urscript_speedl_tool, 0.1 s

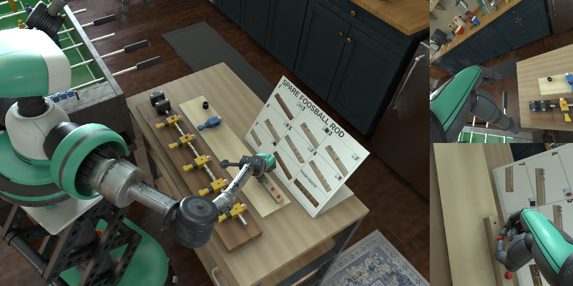R 174 1086 753, 25 97 -7, 25 0 97, 0, tips 17 35 106, 19 57 108, 6 43 69, -10 40 61, -21 39 55. L -254 620 1084, 0 100 0, -60 0 -80, 96, tips 15 12 123, 21 -106 124, 4 -106 125, -13 -107 122, -28 -104 102. Base. Camera 1890, 0 77 64, 100 0 0

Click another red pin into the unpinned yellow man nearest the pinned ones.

speedl(in_tool([-0.012, -0.004, -0.038, 0.00, 0.00, 0.00]), a=5) # right
rq_move(255) # right
set_thumb([0.000, 0.000, 0.000]) # right
set_index([0.000, 0.000, 0.000]) # right
set_middle([0.000, 0.000, -0.010]) # right
set_ring([0.001, 0.004, -0.016]) # right
set_little([-0.001, 0.006, -0.013]) # right
speedl(in_tool([0.000, 0.000, 0.000, 0.00, 0.00, 0.00]), a=5) # left
rq_move(0) # left
set_thumb([0.000, 0.000, 0.000]) # left
set_index([0.000, 0.000, 0.000]) # left
set_middle([0.000, 0.000, 0.000]) # left
set_ring([0.000, 0.000, 0.000]) # left
set_little([0.000, 0.000, 0.000]) # left
set_base([0.000, 0.000, 0.00])
